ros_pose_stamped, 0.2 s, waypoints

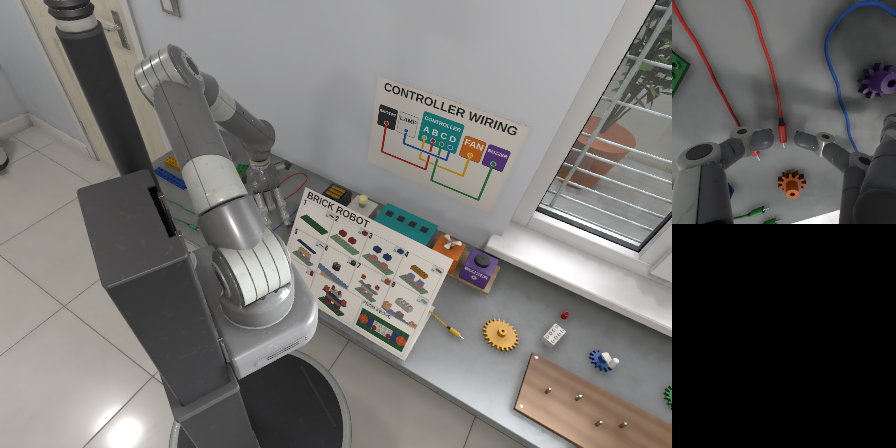R 276 482 23, 0 0 -100, -7 -100 0, 23, tips 0 -24 158, 30 125 157, 0 22 160, -30 125 157. Base. Camera -70 -451 992, 39 56 -73, 85 -52 5
pose: {position: {x: 0.2755, y: 0.4821, z: 0.0234}, orientation: {x: 0.999, y: -0.034, z: 0.000, w: 0.000}}
gripper: {position: 0.0229}
thumb: {thumb_x: 0.0000, thumb_y: -0.0241, thumb_z: 0.1575}
index: {index_x: 0.0303, index_y: 0.1247, index_z: 0.1569}
middle: {middle_x: 0.0000, middle_y: 0.0220, middle_z: 0.1597}
ring: {ring_x: -0.0303, ring_y: 0.1249, ring_z: 0.1568}
base: {forward: 0.0000, left: 0.0000, turn_left: 0.000}

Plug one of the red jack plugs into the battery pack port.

pose: {position: {x: 0.2753, y: 0.4813, z: 0.0102}, orientation: {x: 0.999, y: -0.034, z: 0.000, w: 0.001}}
gripper: {position: 0.0230}
thumb: {thumb_x: 0.0000, thumb_y: -0.0240, thumb_z: 0.1576}
index: {index_x: 0.0303, index_y: 0.1245, index_z: 0.1571}
middle: {middle_x: 0.0000, middle_y: 0.0221, middle_z: 0.1596}
ring: {ring_x: -0.0303, ring_y: 0.1250, ring_z: 0.1565}
base: {forward: 0.0001, left: 0.0000, turn_left: 0.000}
